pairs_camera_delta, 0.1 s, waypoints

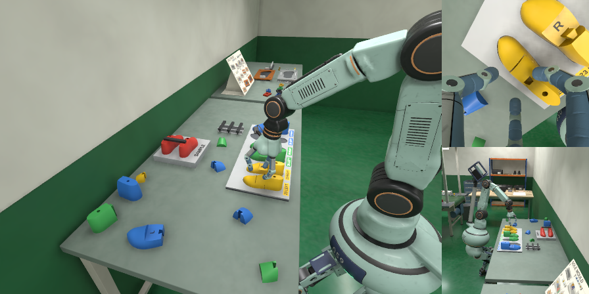R 145 82 817, -13 81 57, 98 20 -5, 52, tips 0 -34 147, 30 17 146, -30 17 146. Base. Camera 598, -1 -84 -54

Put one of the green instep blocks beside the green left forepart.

position x=-3 y=+13 z=-28 rotation rx=+3.7 ry=-24.5 rz=-16.9 grip=+1 thumb thumb_x=+0 thumb_y=-2 thumb_z=+0 index index_x=+1 index_y=+0 index_z=+0 middle middle_x=+0 middle_y=+0 middle_z=+0 | base forward=-1 left=+0 turn_left=+0.0
